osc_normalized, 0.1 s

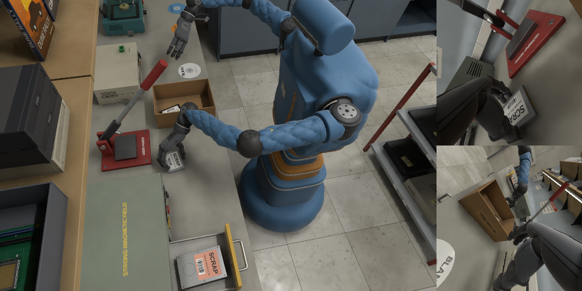R 577 -365 172, 53 -4 -85, 19 98 7, 82, tips 16 -3 124, 28 96 125, 6 96 125, -17 96 121. L 661 135 18, -6 41 -91, -96 -29 -6, 63, tips 15 -5 124, 27 -86 125, 6 -83 125, -15 -79 121. Camera 609 775 1032, -12 -55 -83, -98 19 1

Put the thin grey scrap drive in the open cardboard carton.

[0.000, 0.000, 0.000, 0.000, 0.000, 0.000, -0.71, 0.000, 0.000, 0.000, 0.000, 0.000, 0.000, 0.000, 0.000, 0.000, 0.000, 0.000, 0.000, 0.000, -0.002, 0.032, 0.000, 0.000, -0.007, -0.01, 0.000, 0.000, 0.000, 0.000, 0.000, 0.000, 0.000, 0.000, 0.000, 0.000, 0.000, 0.000]
